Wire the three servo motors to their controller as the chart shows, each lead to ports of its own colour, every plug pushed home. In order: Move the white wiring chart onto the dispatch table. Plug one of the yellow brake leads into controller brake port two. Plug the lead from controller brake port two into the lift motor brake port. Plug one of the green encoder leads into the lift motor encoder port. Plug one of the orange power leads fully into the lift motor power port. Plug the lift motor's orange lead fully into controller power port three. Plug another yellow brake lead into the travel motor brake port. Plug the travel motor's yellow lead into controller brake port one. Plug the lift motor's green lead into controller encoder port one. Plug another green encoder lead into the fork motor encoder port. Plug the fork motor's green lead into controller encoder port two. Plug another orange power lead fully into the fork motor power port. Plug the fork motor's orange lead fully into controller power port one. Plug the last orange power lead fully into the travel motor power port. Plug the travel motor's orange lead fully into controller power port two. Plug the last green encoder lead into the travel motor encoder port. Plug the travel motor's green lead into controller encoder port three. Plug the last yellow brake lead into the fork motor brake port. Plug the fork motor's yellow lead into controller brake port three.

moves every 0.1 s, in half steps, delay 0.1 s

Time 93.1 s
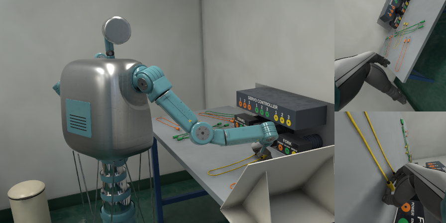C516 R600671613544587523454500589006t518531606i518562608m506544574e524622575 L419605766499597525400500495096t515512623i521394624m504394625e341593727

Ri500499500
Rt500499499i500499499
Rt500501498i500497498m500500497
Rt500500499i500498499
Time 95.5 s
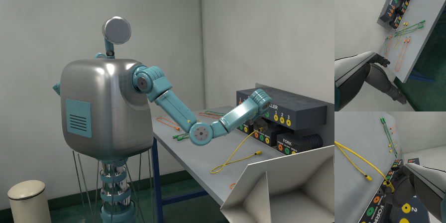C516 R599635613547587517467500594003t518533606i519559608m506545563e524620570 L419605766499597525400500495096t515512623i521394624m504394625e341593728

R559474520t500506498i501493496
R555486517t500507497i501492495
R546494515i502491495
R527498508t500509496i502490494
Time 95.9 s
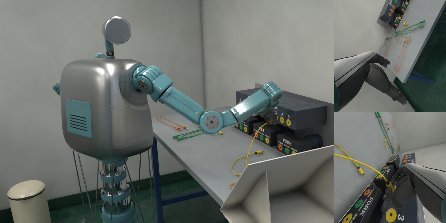C516 R610630618547587517467500594003t518533606i518559608m506545563e535610575 L419605766499597525400500495096t515512623i521394624m504394625e341593728

Rt501508497i502491495
Rt500506497i501492495
Rt500503499i501495497m500500499
hold
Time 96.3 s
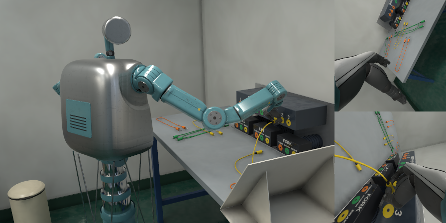C516 R614630619547587517467500594003t518533606i518559608m506545563e537608576 L419605766499597525400500495096t515512623i521394624m504394625e341593728

hold
Ri501494497
R501500502500500502500
R507502506495498511500
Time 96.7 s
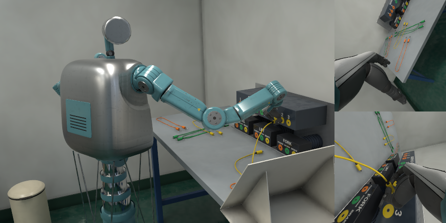C516 R614630619547586517467500594004t518533607i518559608m506545562e537608576 L419605766499597525400500495096t515512623i521394624m504394625e341593728

R513504507493498521500
R517502508494498515500
R517500506
R512498503
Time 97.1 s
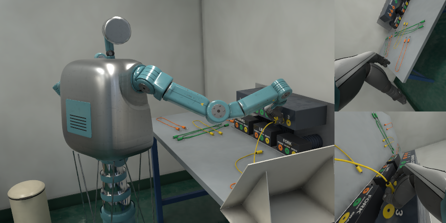C516 R616631620538591514465500594004t518533607i518559608m506545562e542601580 L419605766499597525400500495096t515512623i521394624m504394625e341593728

R508498502500502500500t500505498i501494497
Rt500506497i502493496
R504500501t500507497i502492496
R504500501t500510495i502490494m500500501
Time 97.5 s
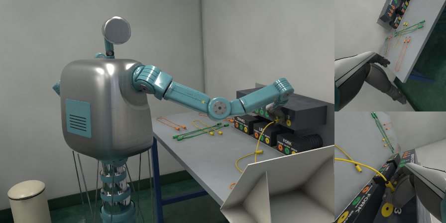C516 R617630620538592514466500594003t519533606i519558608m506545562e543600582 L419605766499597525400500495096t515512623i521394624m504394625e341593728

R508500502500496500500t500515492i502485491
R514498503500490500500t500516491i502484490
R519496505500488498500t500517491
R519496505500490498500i502483489
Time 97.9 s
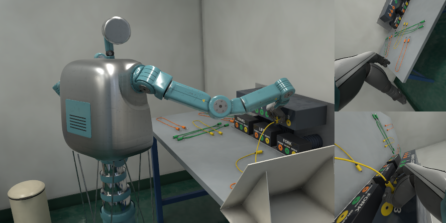C516 R618630620537592515463500593003t519533606i520558608m506545563e545597583 L419605766499597525400500495096t515512623i521394624m504394625e341593728

R515496506500494498500
hold
hold
hold
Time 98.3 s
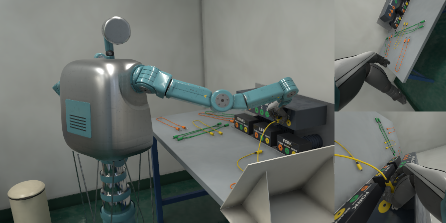C516 R619630621536592517458500591003t520534606i520558608m506545563e547593585 L418605766499597525400500495096t515512623i521394624m504394625e341593728

R504500501t499512494i502487492
R500500500t499504498i500495498
R500500500t500499500i501500500
Rt500499500i500501500
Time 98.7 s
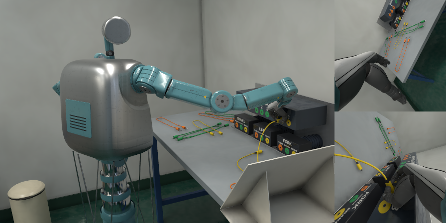C516 R619630621537591517458500591003t520534606i518558608m506545563e546594585 L419605766499597525400500495096t515512623i521394624m504394625e341593728

Rt500498500i501502500
R498498500t500497501i501502500
R483484494t499494500i500506499m500500502
R464468485t498495500m500499505
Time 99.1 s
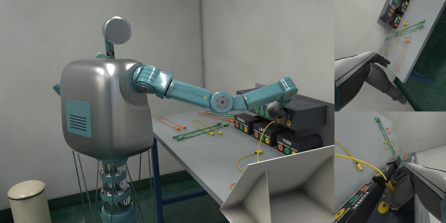C516 R618630621537591517458500591008t520530607i519561608m506545563e546594584 L419605766499597525400500495096t515512623i521394624m504394625e341593727

R447470481t498499500i499504500m500500506
R435476478i499501500m500500506
R426470484503502495500t499501500m500500505
R424456498507504489500i499500500m500499504e452546451
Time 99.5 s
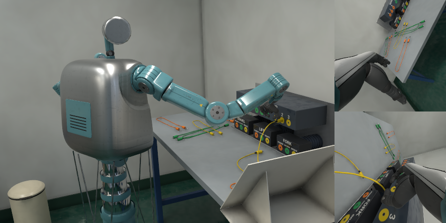C516 R607623617538591517458501591012t518528607i518566608m506544570e540603576 L419605766499597525400500495096t515512623i521394624m504394625e341593728

R451448533508506483500e471528477
R485454562511508478500m500500502
R506506567511508478500
R508562553509508478500
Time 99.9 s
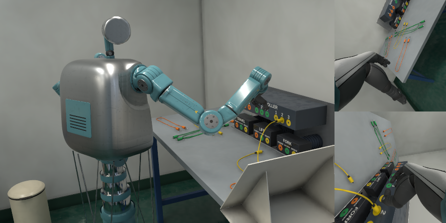C516 R599614625551584520463500593012t518528607i517566608m506543574e533610571 L419605766499597525400500495096t515512623i521394624m504394625e341593727

R500598527509506481500
R492610506506504483500
R489614495505504487500
R487612493505504489500
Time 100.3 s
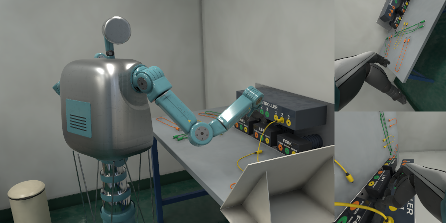C516 R600634630562575522467500594012t518528607i517566608m506544574e523622573 L419605766499597525400500495096t515512623i521394624m504394625e341593727

R489606493502504490500e440540508
R493596496502504492500e452532513
R496578499501502494500e469520511
R498558500e484512508
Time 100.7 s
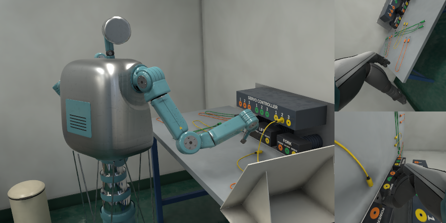C516 R598655629567571522470500595012t518528607i517566608m506544574e510631574 L419605766499597525400500495096t515512623i521394624m504394625e341593727

R500532500
R500512500
hold
hold
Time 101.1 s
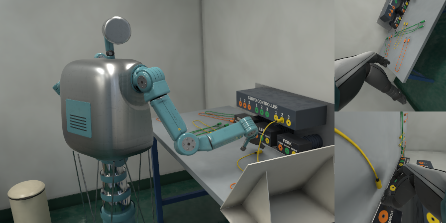C516 R598661629568570522470500595012t518528607i517566608m506544574e508632576 L419605766499597525400500495096t515512623i521394624m504394625e341593727

R500518500500502502500
R500536498
R500542500
R500536500
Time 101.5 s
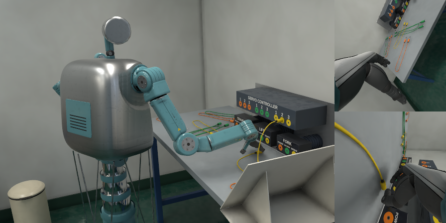C516 R598666628568571521471500596012t518528607i517566608m506544574e508633576 L419605766499597525400500495096t515512623i521394624m504394625e341593727

R500522500
hold
hold
Rt500503500i500497500
Rt500505500i501495500
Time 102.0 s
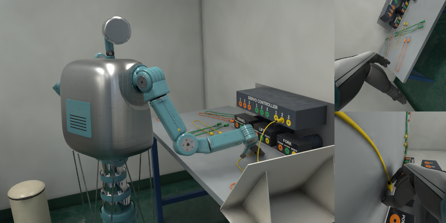C516 R598670628568571521471500596012t518528607i517566608m506544574e507633577 L419605766499597525400500495096t515512623i521394624m504394625e341593727

hold
Ri501495500
Ri500495500
Rt500499500i499500500
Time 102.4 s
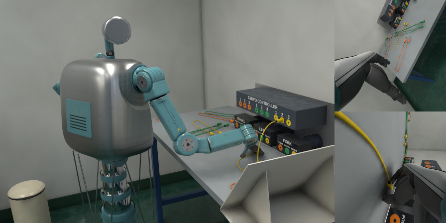C516 R598670628568571521471500596005t518532607i518561608m506544574e507633577 L419605766499597525400500495096t515512623i521394624m504394625e341593727

Rt500500499i500499499m500500499
Rt500502498i500498498m500500497
hold
Rt500503499i500496499m500500497
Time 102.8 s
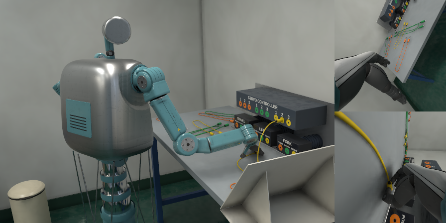C516 R598670628568571521471500596005t518532606i518560607m506544573e507633577 L419605766499597525400500495096t515512623i521394624m504394625e341593727

Ri501496499m500500497
R500494500m500500497
R500488500500500502500t500503499m500500497
R500478500m500500497
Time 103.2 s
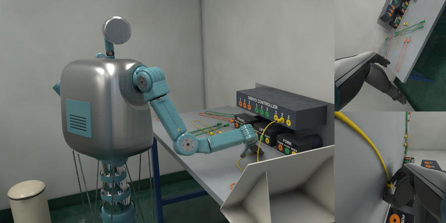C516 R598669628568571521471500596004t518533606i518559608m507544569e507633577 L419605766499597525400500495096t515512623i521394624m504394625e341593727

R500474500
R500482500m500500497
hold
R500498500
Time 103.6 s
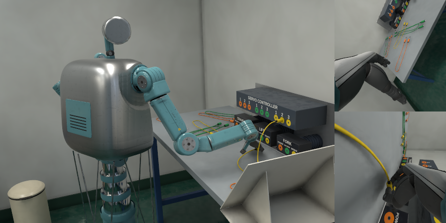C516 R598665628567571521471500596003t518533606i519559608m507544566e508633576 L419605766499597525400500495096t515512623i521394624m504394625e341593727

hold
R500496500t500504498i500495497
R497478503t501507497i501492496
R495462513500498498500t501509496i502490495m500501500
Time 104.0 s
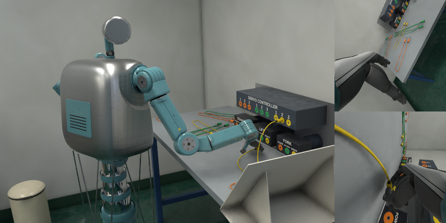C516 R598665628567571521471500596003t518533606i518559608m507544564e508632576 L419605766499597525400500495096t515512623i521394624m504394625e341593727

R490480543500496498500m500501499
R489508569500494500500t501510495i502489494e503508540
R510520568500496500500
R533514553m500500499
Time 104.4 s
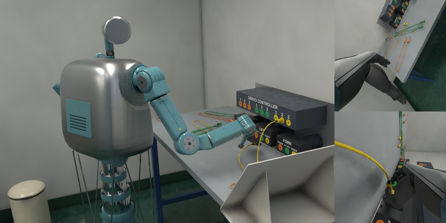C516 R596661637567571522468500595004t518533606i518559608m507545564e509633579 L419605766499597525400500495096t515512623i521394624m504394625e341593727

R543508533500498498500
R541502518
R525500508
hold
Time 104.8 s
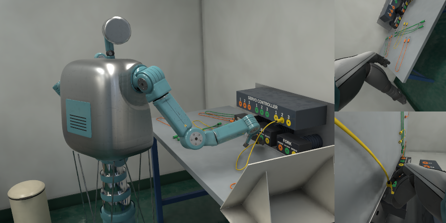C516 R604663645567570524467500594004t518533607i518559608m507545563e516630587 L419605766499597525400500495096t515512623i521394624m504394625e341593727

hold
hold
hold
R509500504500502502500
R517500508
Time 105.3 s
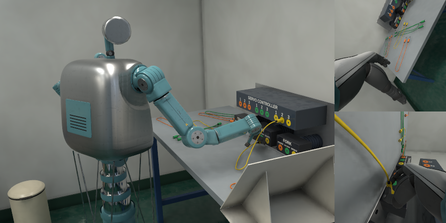C516 R605663645567570524467500594004t518533607i518559608m507545563e517630587 L419605766499597525400500495096t515512623i521394624m504394625e341593727

R520500509
R519500507
R511498505
hold
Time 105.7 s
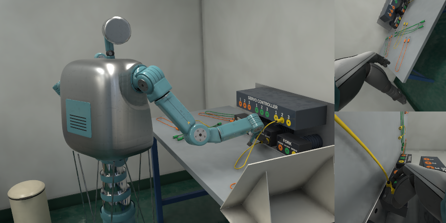C516 R608664647567571523468500595004t519533606i518559608m507545563e521627590 L419605766499597525400500495096t515512623i521394624m504394625e341593727

R506500501
hold
hold
R510498500500496500500t499512494i502488493
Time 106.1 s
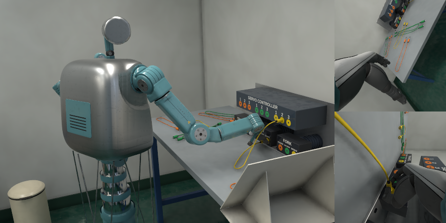C516 R609663647567571523468500595004t519533606i518559608m507545563e521627590 L419605766499597525400500495096t515512623i521394624m504394625e341593727

R516498502500492500500t500516491i504484490
R520498503500490500500t500517491
R520496503500490498500
R518496502500494498500
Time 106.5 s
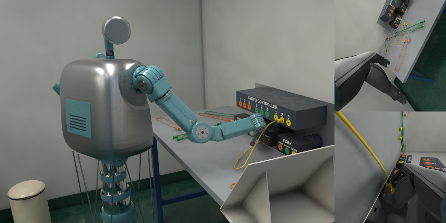C516 R610664647565571526463500593004t520533607i518559607m507545563e524625591 L419605766499597525400500495096t515512623i521394624m504394625e341593727

hold
hold
hold
hold
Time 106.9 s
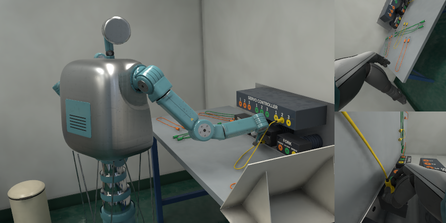C516 R611663648564571528460500592004t520533607i518558607m507545563e525624591 L419605766499597525400500495096t515512623i521394624m504394625e341593727

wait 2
R502500500t499513493i503488494
R500500500t499505498i501495498
R498502500t500499500i499500500
R496502501t500498500i497501499
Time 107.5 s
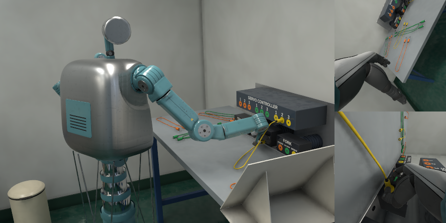C516 R611663647565571528461500592004t520533607i522558608m507545563e525624591 L419605766499597525400500495096t515512623i521394624m504394625e341593727

R486504497500502500500t500497500i499502499
R475506492500506500500t500497500i499503499
R470506489500510500500i499503500
R471504491500510498500
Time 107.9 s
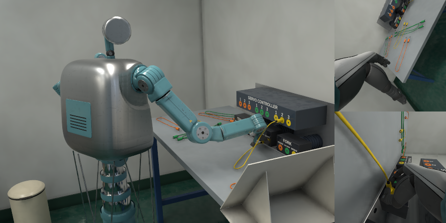C516 R608664647565571527462500593008t520530607i518561607m507545563e522626589 L419605766499597525400500495096t515512623i521394624m504394625e341593727

R483502494i500502501m500499503
R494500499500502500500t499501500m500499506
Rm500500506
Rt498503500i500498501m500500509
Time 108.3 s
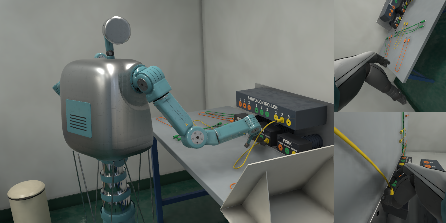C516 R604664645567570524467500594009t519529607i518563607m507544566e517630587 L419605766499597525400500495096t515512623i521394624m504394625e341593727

Rt498505499i500495500
Rt499505500
Ri501495500
Ri500495500
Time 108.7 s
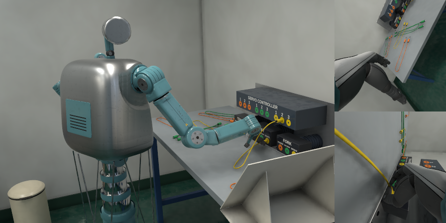C516 R604664645567571523467500594003t517534606i518559608m507544574e517630587 L419605766499597525400500495096t515512623i521394624m504394625e341593727

Rt500502500i500495500
Rt500502500i500495500
Rt500498499i500499499
Rt501501498i501497498m500500499
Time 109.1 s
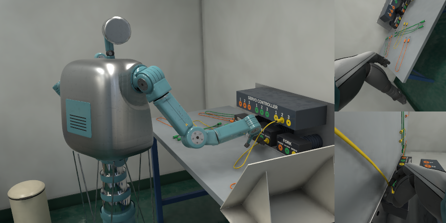C516 R604664645567571523467500594000t517535607i519555609m507544575e517630587 L419605766499597525400500495096t515512623i521394624m504394625e341593727

Rt501506496i501493496m500500497
Rt501508496i502492496
R504498501m500500497
R510498502m500500497
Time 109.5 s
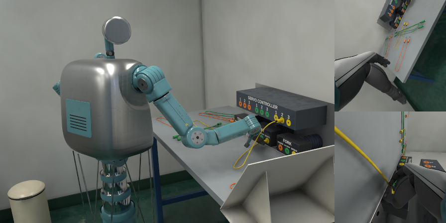C516 R604664645567571523467500594000t518535606i520554608m507544572e517630587 L419605766499597525400500495096t515512623i521394624m504394625e341593727

R514496503i500493496m500500497
R515496506t500508497m500500497
R519496507
R521496505m500500497
